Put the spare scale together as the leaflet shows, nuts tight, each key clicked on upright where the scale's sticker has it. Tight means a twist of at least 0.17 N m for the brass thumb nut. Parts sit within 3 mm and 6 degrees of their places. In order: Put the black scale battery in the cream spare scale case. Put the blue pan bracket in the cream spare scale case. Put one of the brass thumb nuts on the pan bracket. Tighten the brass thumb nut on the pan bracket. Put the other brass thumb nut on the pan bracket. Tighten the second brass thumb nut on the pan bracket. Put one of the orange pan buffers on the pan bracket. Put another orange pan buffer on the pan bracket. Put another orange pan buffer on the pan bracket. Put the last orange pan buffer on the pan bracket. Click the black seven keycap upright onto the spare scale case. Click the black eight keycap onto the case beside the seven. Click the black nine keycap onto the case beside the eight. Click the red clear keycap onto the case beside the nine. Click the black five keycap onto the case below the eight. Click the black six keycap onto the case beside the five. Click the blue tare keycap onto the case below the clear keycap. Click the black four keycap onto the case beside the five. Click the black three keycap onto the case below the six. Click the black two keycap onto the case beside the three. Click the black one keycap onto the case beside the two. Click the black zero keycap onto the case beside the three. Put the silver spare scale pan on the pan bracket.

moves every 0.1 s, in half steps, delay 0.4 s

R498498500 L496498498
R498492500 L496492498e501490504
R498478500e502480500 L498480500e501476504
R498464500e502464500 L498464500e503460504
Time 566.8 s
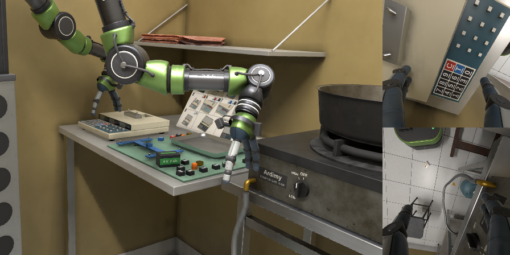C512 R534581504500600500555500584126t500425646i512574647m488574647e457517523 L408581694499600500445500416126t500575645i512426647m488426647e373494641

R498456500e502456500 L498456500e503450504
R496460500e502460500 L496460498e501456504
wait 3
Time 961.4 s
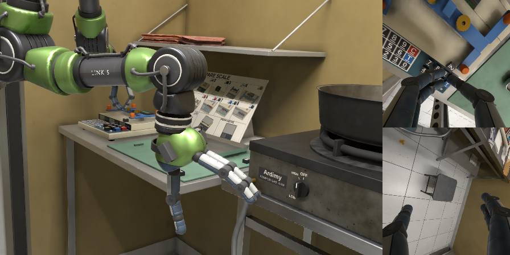C512 R511567410553581475573441465126t500425646i512574647m488574647e419511453 L429573677505600496596494471003t500511644i512490645m488491645e418502598

L515502496514580518500t500503500m500496500
L519506496520592521500
L523510495522594521500
L521512495520582517500
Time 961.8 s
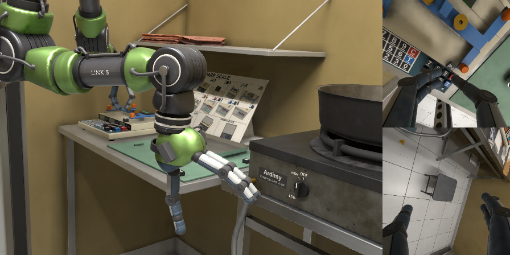C512 R511567409553581475573441465126t500425646i512574647m488574647e419511453 L429572677502600497593497462025t500522646i512480647m488480647e420502599

L517514494515564512500
L513516496505544505500
L509516495496524500500
L506514499492512497500
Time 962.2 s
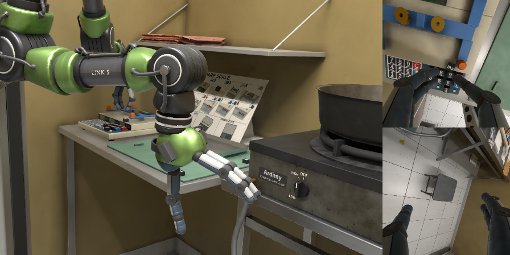C512 R511567410553581475573441465126t500425646i512574647m488574647e419511453 L431573677494600506570509429029t500523646i512477647m488478647e423502599

L504510499492504497500
L502506498494500497500
L502504496496500498500
hold
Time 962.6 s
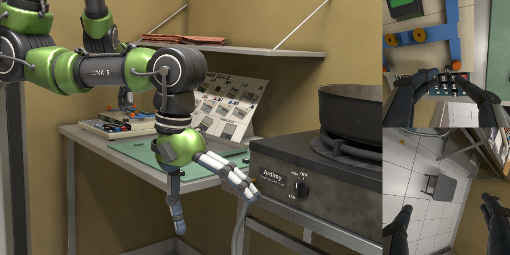C512 R511567409553581475573441465126t500425646i512574647m488574647e419511453 L433575676493599513546515413029t500523646i512477647m488477647e425502598

hold
hold
L500516498489500495500
L498528498481502492500
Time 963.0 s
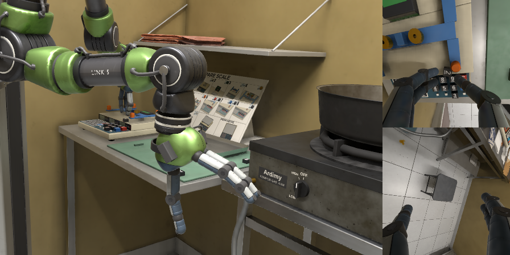C512 R511567410553581475573441465126t500425646i512574647m488574647e419511453 L433577677495599510545511411029t500523646i512477647m488477647e425501601

L498534498479502491500
L499530496
L501522494
L501516494498500498500
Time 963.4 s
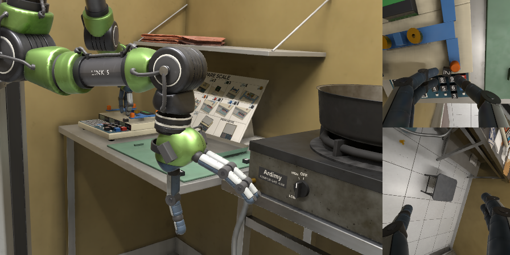C512 R511567410553581475573441465126t500425646i512574647m488574647e419511453 L433577676495600509545510411029t500523646i512477647m488477647e425500602

L501510492
hold
hold
L503500494
